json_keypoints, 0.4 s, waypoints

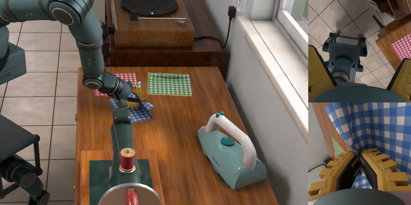R 360 -545 34, 69 -40 -60, -52 30 -80, 0. L 530 -85 302, 0 0 -100, 0 -100 0, 87. Camera -801 -1475 978, 68 50 -54, 62 -78 6
{"right": {"points": [276.9, -497.1, 106.0, 365.4, -547.9, 42.0, 354.9, -541.9, 25.9]}, "left": {"points": [529.7, -84.7, 422.0, 529.7, -138.1, 302.0, 529.7, -31.2, 302.0]}}

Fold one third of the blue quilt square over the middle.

{"right": {"points": [277.1, -497.1, 106.2, 368.9, -549.9, 47.3, 351.4, -539.9, 20.6]}, "left": {"points": [529.3, -84.4, 422.2, 529.3, -138.0, 302.2, 529.3, -30.9, 302.2]}}
